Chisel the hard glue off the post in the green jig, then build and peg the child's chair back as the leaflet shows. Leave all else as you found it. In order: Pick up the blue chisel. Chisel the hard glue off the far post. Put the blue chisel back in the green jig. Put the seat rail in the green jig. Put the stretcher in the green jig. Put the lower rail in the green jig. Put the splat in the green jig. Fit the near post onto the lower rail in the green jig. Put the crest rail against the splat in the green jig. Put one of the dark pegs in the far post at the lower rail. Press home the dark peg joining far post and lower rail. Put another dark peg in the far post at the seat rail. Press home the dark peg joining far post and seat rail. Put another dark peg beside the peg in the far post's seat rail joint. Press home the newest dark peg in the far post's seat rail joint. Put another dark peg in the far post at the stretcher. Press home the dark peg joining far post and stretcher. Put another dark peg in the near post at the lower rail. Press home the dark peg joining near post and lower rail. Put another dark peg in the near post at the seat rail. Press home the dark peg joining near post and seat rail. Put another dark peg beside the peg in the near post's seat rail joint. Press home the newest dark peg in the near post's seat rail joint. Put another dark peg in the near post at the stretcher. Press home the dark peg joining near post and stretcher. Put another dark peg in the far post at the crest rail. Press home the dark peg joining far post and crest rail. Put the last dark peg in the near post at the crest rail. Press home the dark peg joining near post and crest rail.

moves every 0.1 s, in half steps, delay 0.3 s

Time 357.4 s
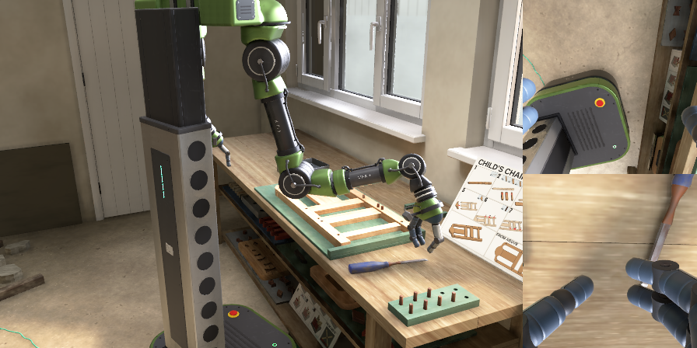C518 R615666578502600508454493589024t500479646i512520647m488520647e524624613 L442661771499600500595501531111t500565646i512437647m488437647e435624682

R514512380502540501500
R512526391500534500500
R510536408500528500500
R508538429500522500500
R506528451500516500500
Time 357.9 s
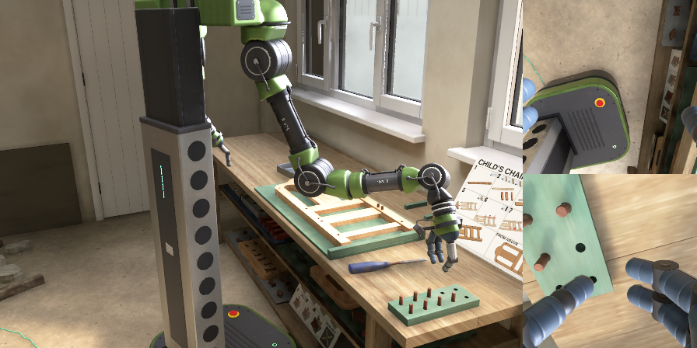C518 R618667552503600509483491598024t500479646i512520647m488520647e536618602 L442661771499600500595501531111t500565646i512437647m488437647e435624682

R502516475498510499500
hold
R498500499
hold
hold
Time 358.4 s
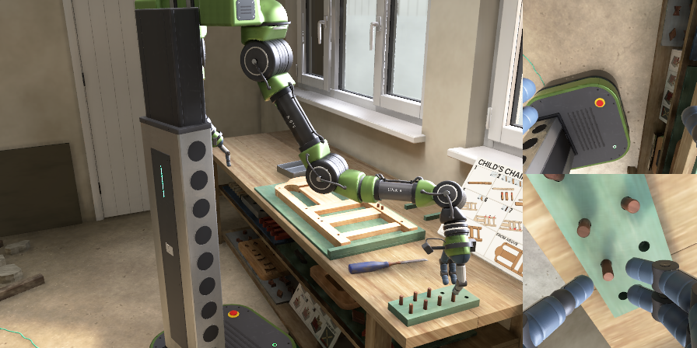C518 R620674537504599509498491600024t500479646i512520647m488520647e544613594 L442661771499600500595501531111t500565646i512437647m488437647e435624682

hold
hold
R499496502
hold
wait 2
R497502501
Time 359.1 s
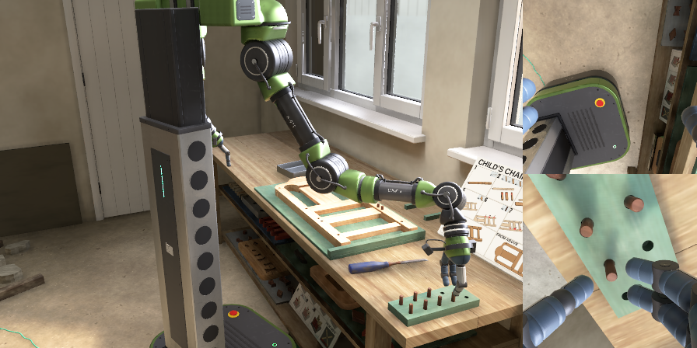C518 R620674537505600509499491600024t500479646i512520647m488520647e544613594 L442661771499600500595501531111t500565646i512437647m488437647e435624682

R496506499
R494512501
R493518500
R493520500
R493522500
R496518499
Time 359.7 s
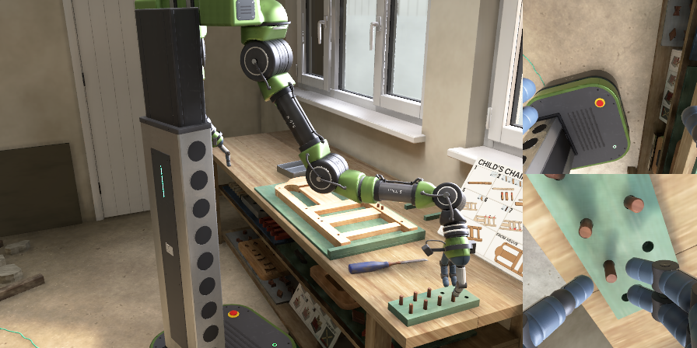C518 R620675537505600509499491600024t500479646i512520647m488520647e544613595 L442661771499600500595501531111t500565646i512437647m488437647e435624682

R496516499
hold
R498502499
hold
hold
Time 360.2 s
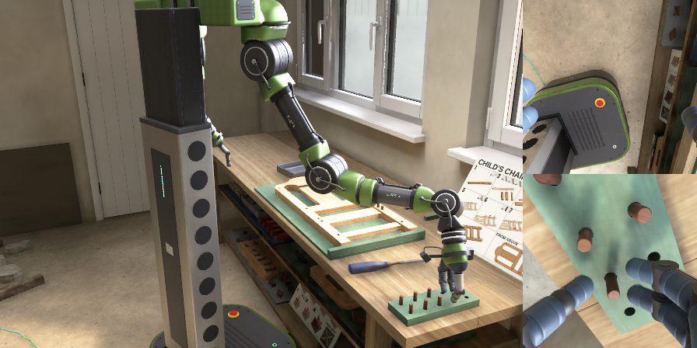C518 R619680537505600509499491600024t500479646i512520647m488520647e543613594 L442661771499600500595501531111t500565646i512437647m488437647e435624682

Rt500503501m500497501
Rm500496500
Rt500503501m500496500
Rt500504500m500495499
Rt500505500m500495499
Rt500506499m500495499
Rt500506499m500495499
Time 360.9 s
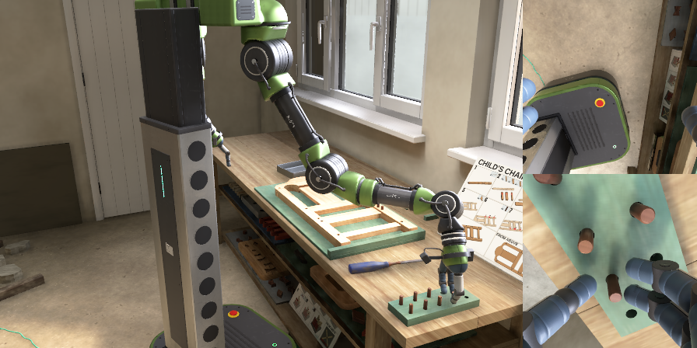C518 R620680537505600509499491600021t500481646i512520647m488518647e543613594 L442661771499600500595501531111t500565646i512437647m488437647e435624682

Rt500505499m500495499
Rm500495499
Rt500503499m500495499
Rt500505499
Rt500506499m500494498
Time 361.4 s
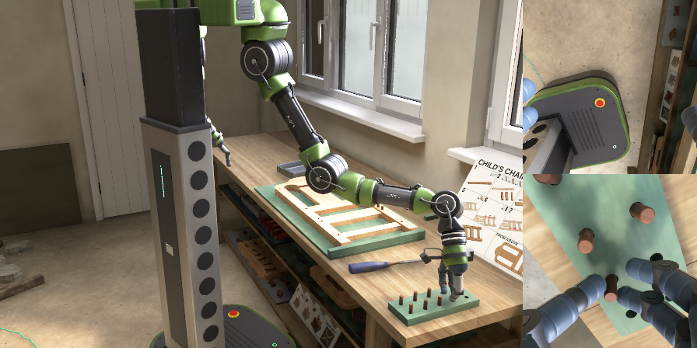C518 R620680537505600509499491600010t500489646i512520647m488511646e543613594 L442661771499600500595501531111t500565646i512437647m488437647e435624682

hold
Rt500506498
Rt500506497
R497496501
R497490501
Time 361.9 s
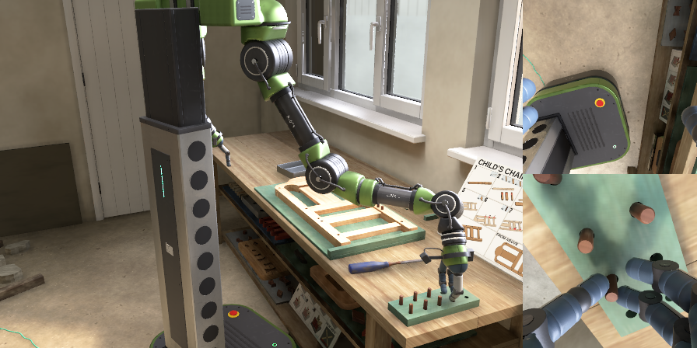C518 R620680537505600509499491600007t500491646i512520647m488510646e543613594 L442661771499600500595501531111t500565646i512437647m488437647e435624682

R496482499
R496474499
R497470501
R497468501
R498466499
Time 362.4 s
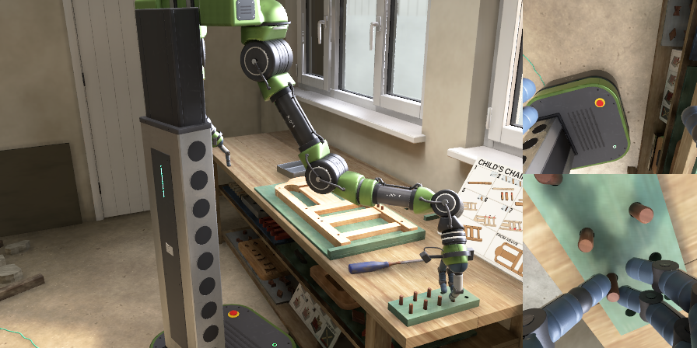C518 R619679537505600509499491600007t500492645i512520647m488511647e543613595 L442661771499600500595501531111t500565646i512437647m488437647e435624682

R498464506500498500500
R500462519500494500500
R500458540500490500500
R499456559500486500500
R496460579500480500500
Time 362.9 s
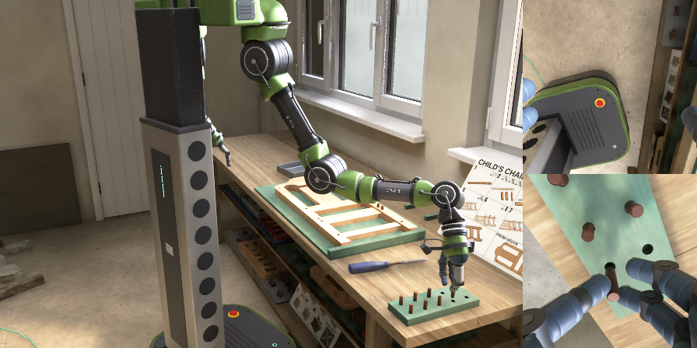C518 R619673537505600508499492600007t500492645i512520647m488511647e543614595 L442661771499600500595501531111t500565646i512437647m488437647e435624682

R493472595500474500500
R493484610500470500500
R493492620500468500500
R497494625498468499500
R498494628498468499500
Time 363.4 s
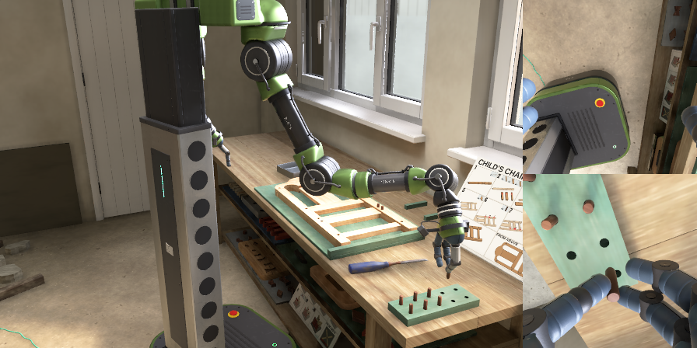C518 R619666547504600508489492599007t500492645i512520647m488511647e538617601 L442661771499600500595501531111t500565646i512437647m488437647e435624682

R498496628500468500500
R496498627500468500500
R497498625500468500500
R497496625500468500500
R497494622500468500500
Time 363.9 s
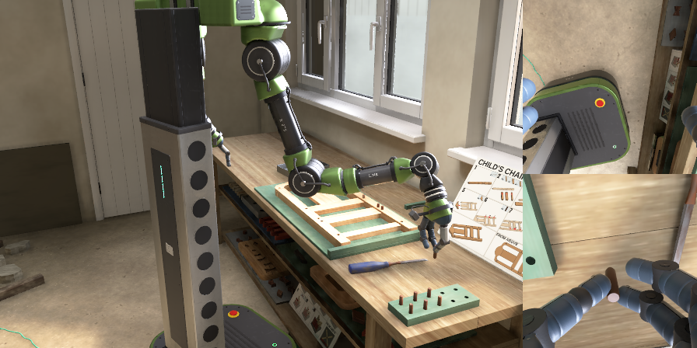C518 R619664575502600508465494593007t500492645i512520647m488511647e530622612 L442661771499600500595501531111t500565646i512437647m488437647e435624682

R497494622500468500500
R497496622500468500500
R497498625500468500500
R496498627501468498500
R496498627501468498500
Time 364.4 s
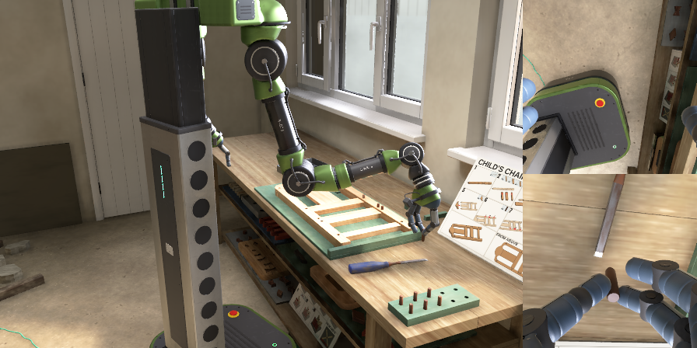C518 R619664599500600507446494584007t500492645i512520647m488511647e524624618 L442661771499600500595501531111t500565646i512437647m488437647e435624682

R496498624501468498500
R493498620500468500500
R492504612500468500500
R494518601500472500500
R494528587500476500500
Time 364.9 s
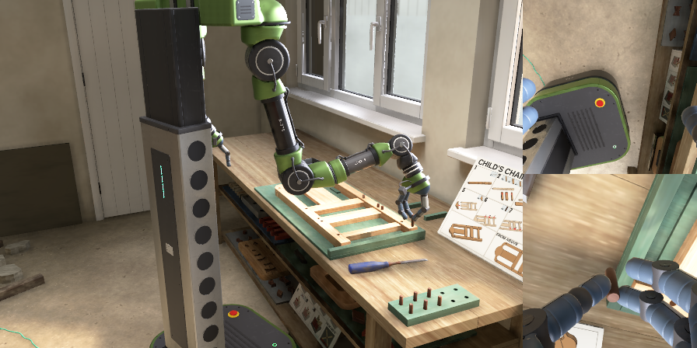C518 R618663628499600506426495567007t500492645i512520647m488511647e522624623 L442661771499600500595501531111t500565646i512437647m488437647e435624682

R497530570500482500500
R499522549501488498500
R499512528501492498500
hold
hold
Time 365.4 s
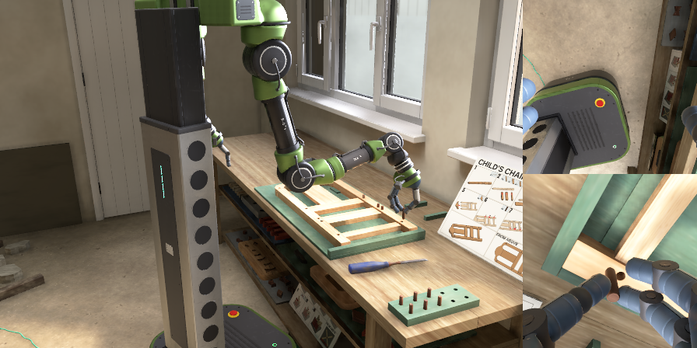C518 R617667649498600504415496552007t500492645i512520647m488511647e523624627 L442661771499600500595501531111t500565646i512437647m488437647e435624682

hold
hold
R499500497504500501500
R499502497507500500500
R499504497
R498506499
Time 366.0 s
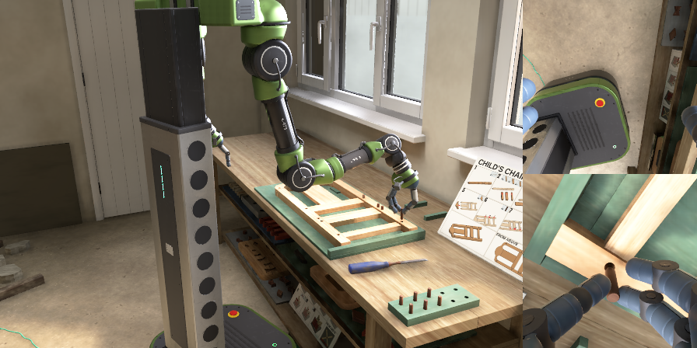C518 R617669653498600505413496549007t500492645i512520647m488511647e523624628 L442661771499600500595501531111t500565646i512437647m488437647e435624682

R498508499
R497510501
R497510501
R497510501
R498510499
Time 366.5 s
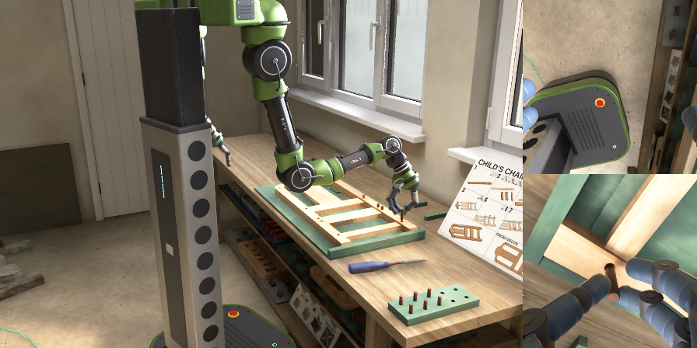C518 R617670652498600508413495549007t500492645i512520647m488511647e522624627 L442661771499600500595501531111t500565646i512437647m488437647e435624682

R498508499
hold
hold
R498500499
hold
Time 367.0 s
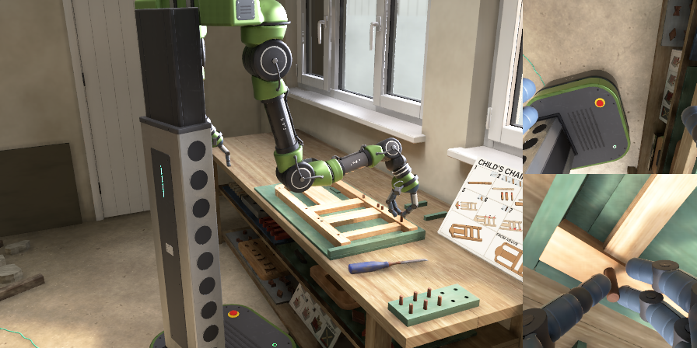C518 R617672653498600508413495549007t500492645i512520647m488511647e522624627 L442661771499600500595501531111t500565646i512437647m488437647e435624682

hold
R498500499
R498504499
R498508499
R498510499
R498510499
R498508499
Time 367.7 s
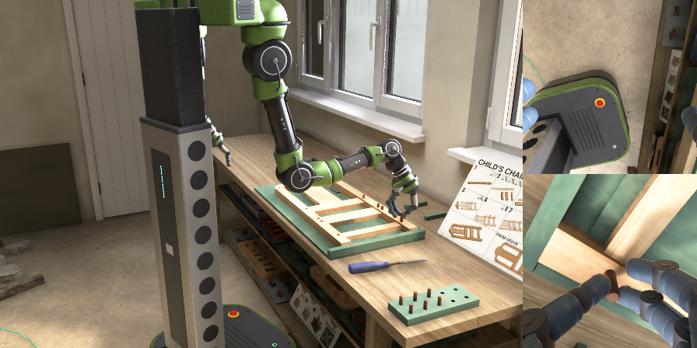C518 R617673652498600508413495549007t500492645i512520647m488511647e522624627 L442661771499600500595501531111t500565646i512437647m488437647e435624682

R498508499
R498506499
hold
hold
hold
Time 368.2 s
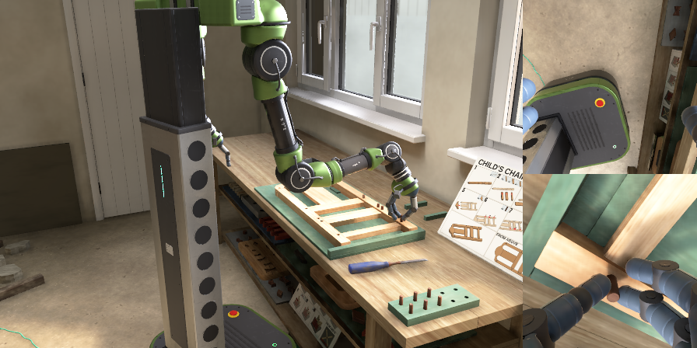C518 R617675652498600508413495549007t500492645i512520647m488511647e522624627 L442661771499600500595501531111t500565646i512437647m488437647e435624682

Rt500499500m500495498
Rm500498499
Ri500501500m500501500
Rt500499499i500503500m500503500
R498496499t500498500i500504500m500504500
R498492499t500496500i500505500m500504500
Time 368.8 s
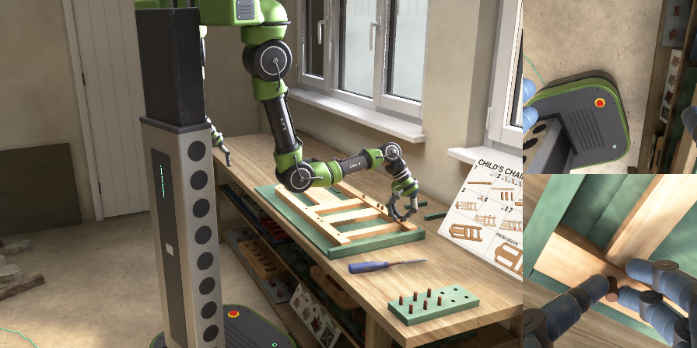C518 R617676652498600508413495549008t500491646i512520647m488511646e522624627 L442661771499600500595501531111t500565646i512437647m488437647e435624682

R497484501t500490500i500505500m500507500
R497478501i500501500
R495476504498500499500i500498500m500504500
R493478507t500497500i500495500
R488484511494500498500i500495500
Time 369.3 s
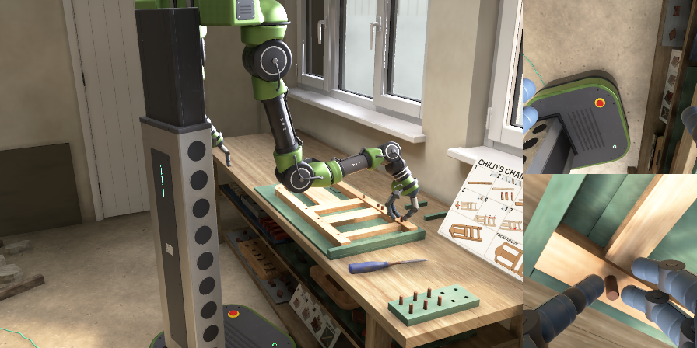C518 R617675652498600508413495549015t500487646i512525647m488515647e522624627 L442661771499600500595501531111t500565646i512437647m488437647e435624682

R485488516491500499500i500496500
R482492520491500499500
R482496520491500499500
R486498515494500498500
R491500511496500499500
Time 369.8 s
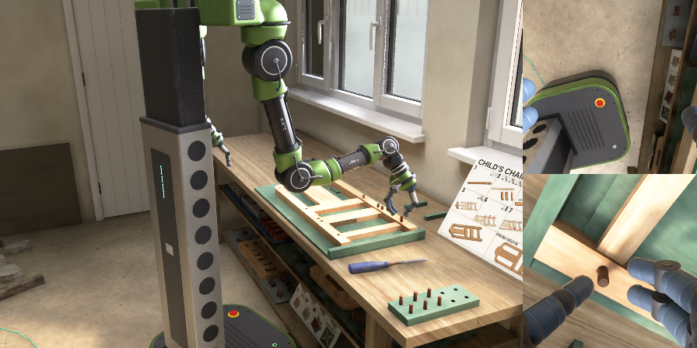C518 R616671654499600506413496549025t500479645i512522647m488520647e521624628 L442661771499600500595501531111t500565646i512437647m488437647e435624682

R494502506
hold
hold
hold
R499500497
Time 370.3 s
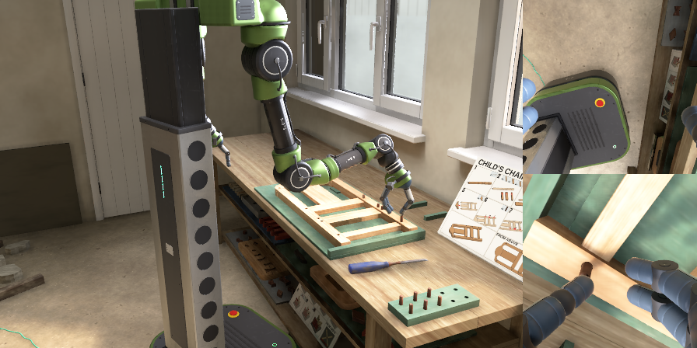C518 R613671657500600500413499549024t500479645i512520647m488520647e520624629 L442661771499600500595501531111t500565646i512437647m488437647e435624682

hold
R499502497
R498504499
R497506498
R497508498
R497512498
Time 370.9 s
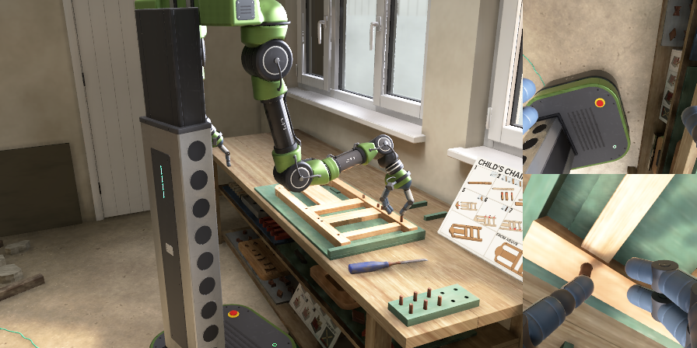C518 R613672657499600500413499549024t500479645i512520647m488520647e520624629 L442661771499600500595501531111t500565646i512437647m488437647e435624682

R498516496
R498518496
R497522498t500499501
R495524497
R494526498
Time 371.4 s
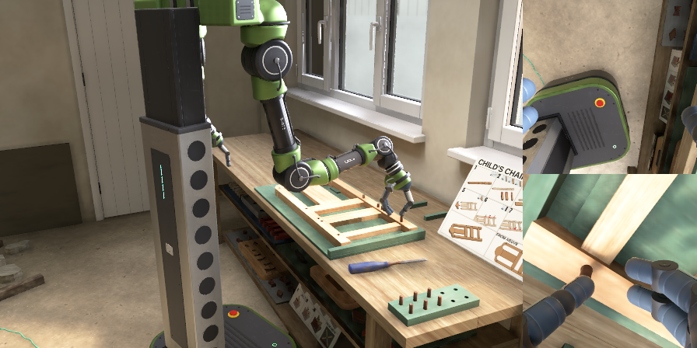C518 R613673657500600500413500549023t500480645i512520647m488520647e520625629 L442661771499600500595501531111t500565646i512437647m488437647e435624682

R495524497t500497502
R496522499
hold
Rt500495503
hold
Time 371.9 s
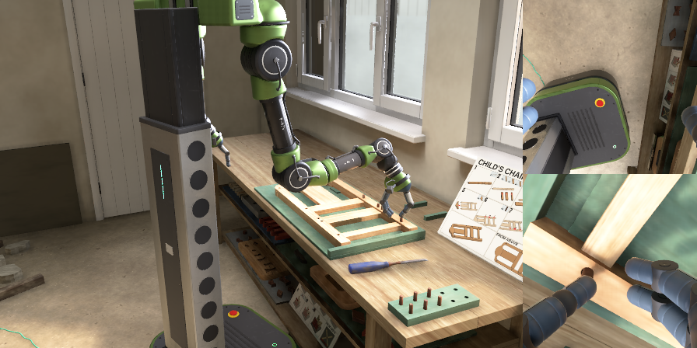C518 R613674657501600500413501549022t500481644i512520647m488520647e520625628 L442661771499600500595501531111t500565646i512437647m488437647e435624682

Rt500494503
hold
Rt500493503
R495514497
R495496497t500492503
R494480484501504506500
R492464461502510504500
R488456435502518501500t500499500
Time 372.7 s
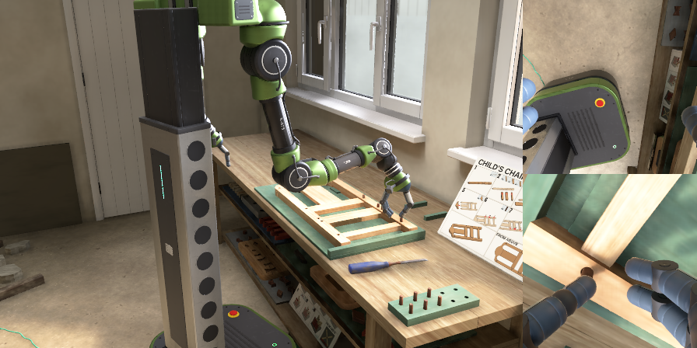C518 R613674657502600500413502549022t500481645i512520647m488520647e520625628 L441661771499600500595501531111t500565646i512437647m488437647e435624682

R477458411503526499500t500504499
R471470395503530499500t500505498
R472482386503532499500
R472492379502534501500
R471496376502534501500
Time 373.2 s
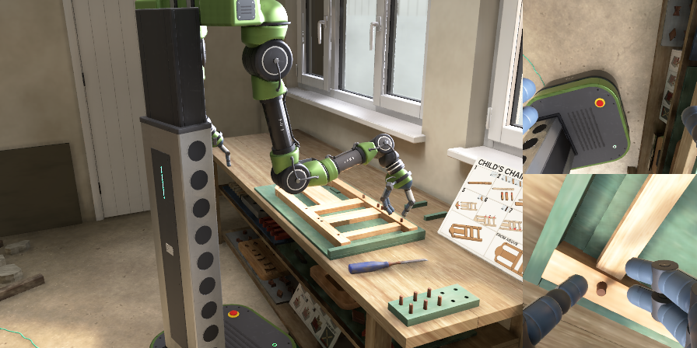C518 R611668648500600501417499556028t500475647i512520647m488520647e517625626 L442661771499600500595501531111t500565646i512437647m488437647e435624682

R468498374502534501500
R467498375502534501500
R467498375500534500500
R467500375500534500500
R465500374501534498500
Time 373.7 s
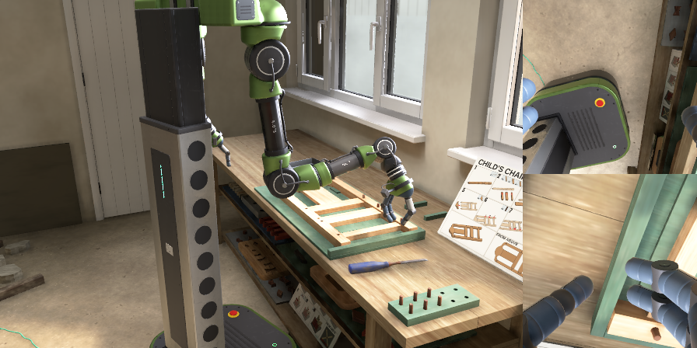C518 R605666623500600504433497574024t500479645i512520647m488520647e510626621 L442661771499600500595501531111t500565646i512437647m488437647e435624682

R468502374503534499500
R468502374503534499500
R471504373502534501500
R471502376500532500500
R469498375500532500500
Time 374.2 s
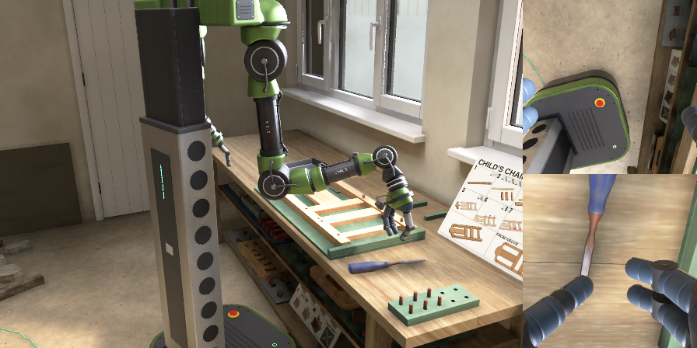C518 R599666597502600506454496589024t500479645i512520647m488520647e506627619 L442661771499600500595501531111t500565646i512437647m488437647e435624682

R468496374500534500500
R468498374502534501500
R468500377502534501500
R471504380502534501500
R473512387500532500500
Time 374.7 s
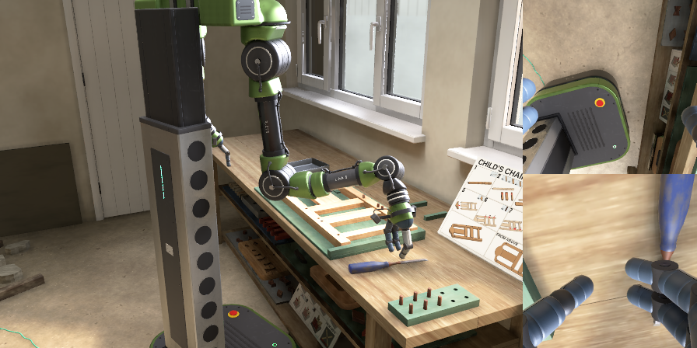C518 R593666570503600507476494597024t500479645i512520647m488520647e509626617 L442661771499600500595501531111t500565646i512437647m488437647e435624682

R475526395500528500500
R477534411500524500500
R482536429500518500500
R488526452500514500500
R493514474
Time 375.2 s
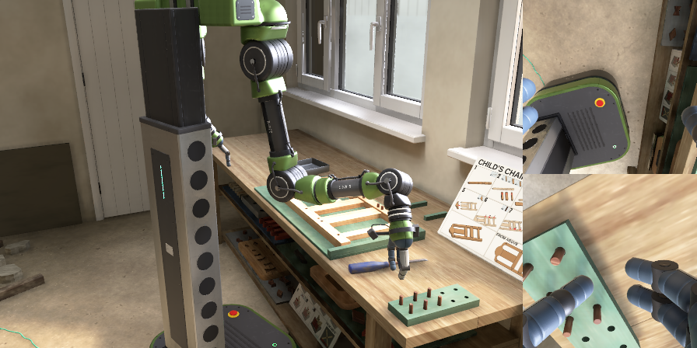C518 R587668546504600508500492600024t500479645i512520647m488520647e516625609 L442661771499600500595501531111t500565646i512437647m488437647e435624682

hold
hold
hold
R500504500
R498510499
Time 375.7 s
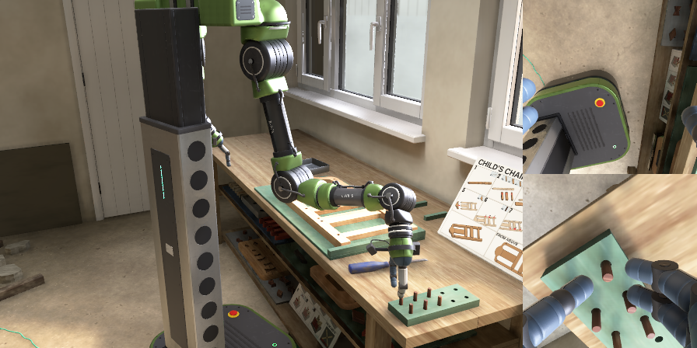C518 R585674535505600509509491599024t500479645i512520647m488520647e519624605 L442661771499600500595501531111t500565646i512437647m488437647e435624682

R498516499
R498520499
R498524499
R501524498
R499522497
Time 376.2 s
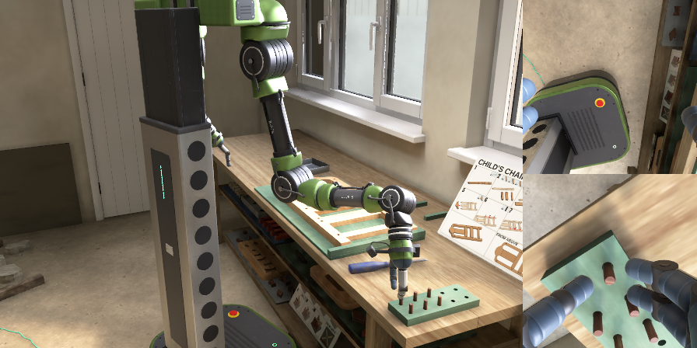C518 R585675535505600508509491599024t500479645i512520647m488520647e519624605 L442661771499600500595501531111t500565646i512437647m488437647e435624682

R499518497
R498512499
hold
hold
hold
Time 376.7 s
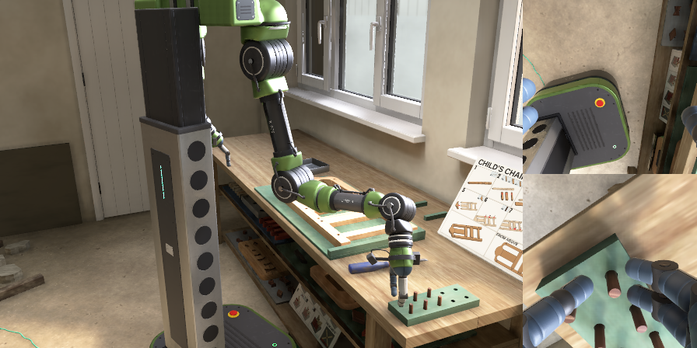C518 R585680535505600508509491599024t500479645i512520647m488520647e519624605 L442661771499600500595501531111t500565646i512437647m488437647e435624682

Rt500504501m500497501
Rt500503501m500496500
Rt500503501m500496500
Rt500504500m500495499
Rt500505500m500495499
Rt500505500m500495499
